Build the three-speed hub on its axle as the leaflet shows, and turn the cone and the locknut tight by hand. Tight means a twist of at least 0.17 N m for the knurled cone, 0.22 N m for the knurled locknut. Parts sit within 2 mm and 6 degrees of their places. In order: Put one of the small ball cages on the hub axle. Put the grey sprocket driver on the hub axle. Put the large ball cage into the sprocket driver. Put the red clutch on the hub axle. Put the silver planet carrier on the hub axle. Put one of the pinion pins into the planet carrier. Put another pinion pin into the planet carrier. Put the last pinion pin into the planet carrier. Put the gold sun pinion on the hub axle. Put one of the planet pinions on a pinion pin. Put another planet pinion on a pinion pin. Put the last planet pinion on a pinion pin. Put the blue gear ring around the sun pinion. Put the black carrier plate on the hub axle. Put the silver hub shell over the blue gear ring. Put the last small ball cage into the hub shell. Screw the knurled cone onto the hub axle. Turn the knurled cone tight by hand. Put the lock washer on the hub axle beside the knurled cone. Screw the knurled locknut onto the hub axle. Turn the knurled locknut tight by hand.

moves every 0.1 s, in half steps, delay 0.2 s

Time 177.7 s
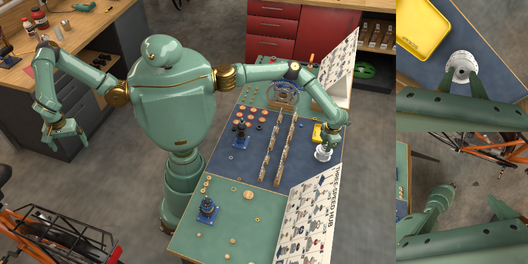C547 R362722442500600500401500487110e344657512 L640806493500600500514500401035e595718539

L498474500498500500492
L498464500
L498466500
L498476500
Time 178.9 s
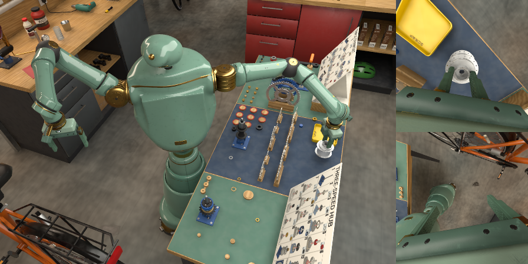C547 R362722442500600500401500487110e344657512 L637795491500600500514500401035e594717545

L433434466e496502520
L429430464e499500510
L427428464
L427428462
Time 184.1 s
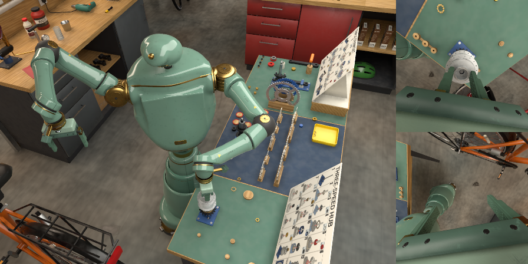C547 R362722442500600500401500487110e344657512 L491783418500600500513500401035e551723458

hold
hold
L500520500
L500540500
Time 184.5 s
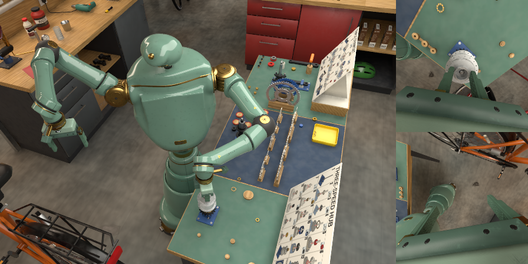C547 R362722442500600500401500487110e344657512 L491784418500600500513500401035e551723458

L500536502
L500522502
L500510502
hold
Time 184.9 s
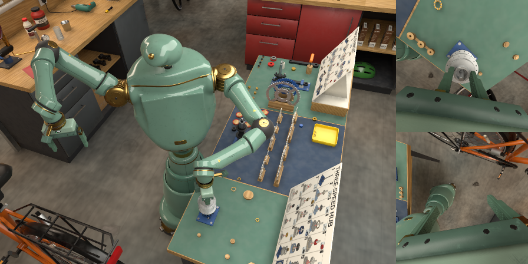C547 R362722442500600500401500487110e344657512 L491791418500600500513500401035e551728458

hold
hold
L500502502500500500514
L500502502500500500511
hold
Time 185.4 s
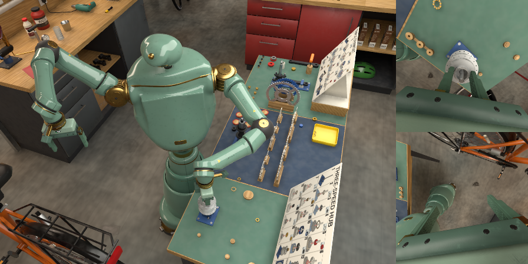C547 R362722442500600500401500487110e344657512 L491791418500600500513500401040e551728458

hold
L500486500
L502462500
L504446502
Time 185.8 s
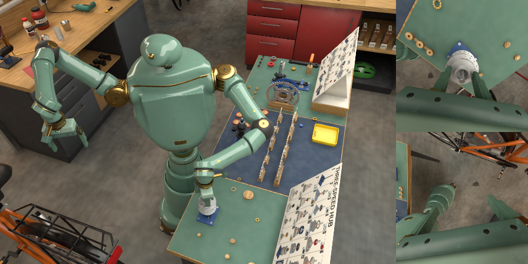C547 R362722442500600500401500487110e344657512 L491791418500600500513500401046e551727458

L505442506
L513454515500500500503
L526478526
L541502540500500500495
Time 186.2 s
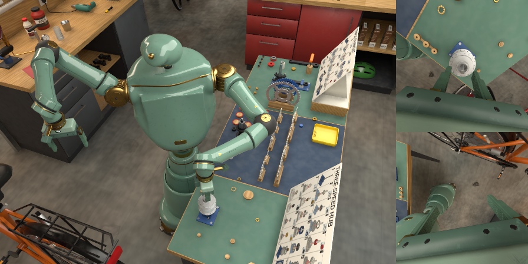C547 R362722442500600500401500487110e344657512 L492779420500600500513500401049e554720459

L552520551
L555538557
L553556557
L550568552
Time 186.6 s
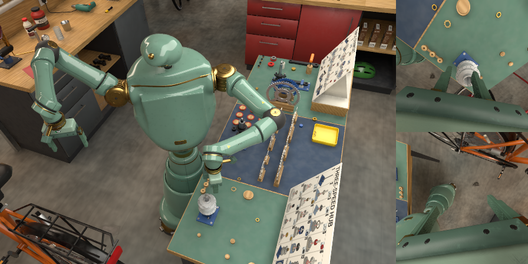C547 R362722442500600500401500487110e344657512 L503783430500600499513499401044e566722467

L546574546
L543576542
L541578542
L539574539
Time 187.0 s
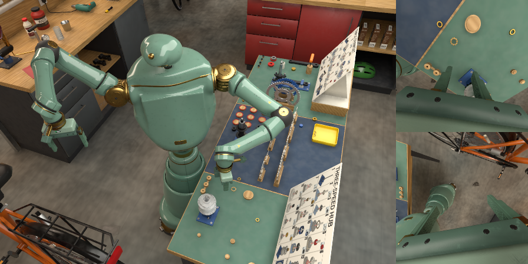C547 R362722442500600500401500487110e344657512 L513800441500600500513500401044e575731477

L537568537
L530556529
L519540518
L509524509
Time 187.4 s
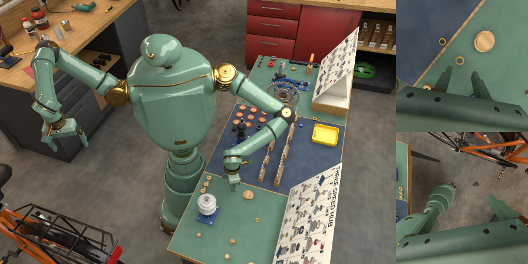C547 R362722442500600500401500487110e344657512 L521815449500600500513500401044e579738486

hold
L500500502
hold
hold
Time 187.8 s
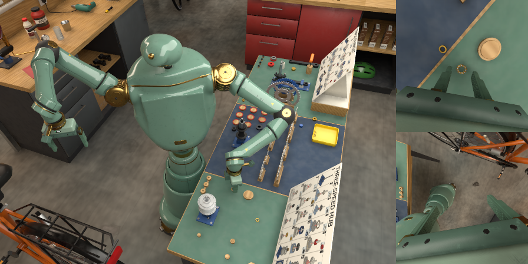C547 R362722442500600500401500487110e344657512 L522818450500600500513500401044e580739488

L500510500
L500520502
L500522502
L500518500
L500510500
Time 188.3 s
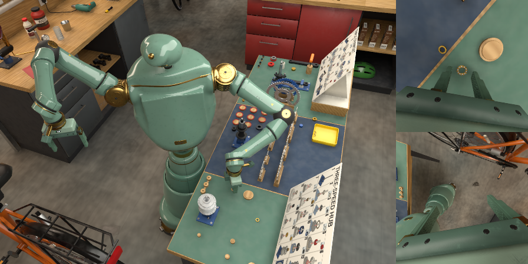C547 R362722442500600500401500487110e344657512 L522821450500600500513500401044e579741488

hold
hold
L500500500500500500475
hold
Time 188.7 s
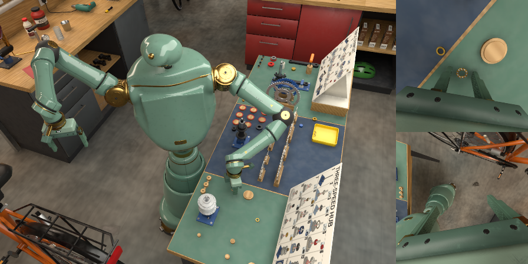C547 R362722442500600500401500487110e344657512 L522823450500600500513500401044e579742488

hold
L500498502
L500496502
L500482500500500500492
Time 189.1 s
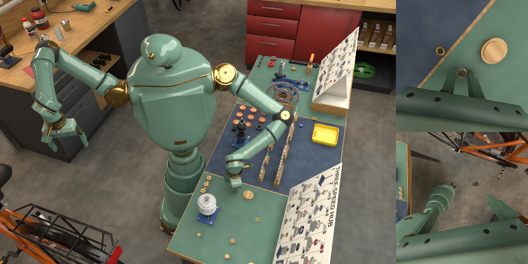C547 R362722442500600500401500487110e344657512 L522823450500600500513500401025e579742488

L500466498
L500466500
L500474502
L500484502
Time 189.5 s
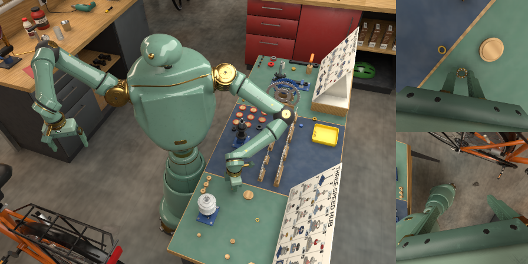C547 R362722442500600500401500487110e344657512 L522818450500600500513500401025e580739488

hold
hold
hold
L493482493500496500500
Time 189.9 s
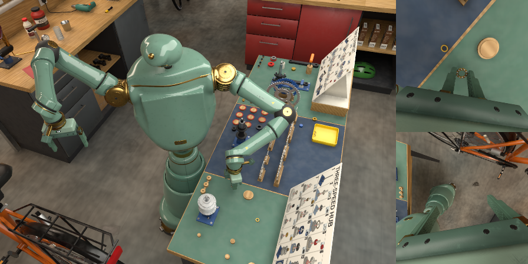C547 R362722442500600500401500487110e344657512 L522816450500600500513500401025e580738488

L481460482500492500500
L471440469500486500500
L461426461500480500500
L454416456502478500500
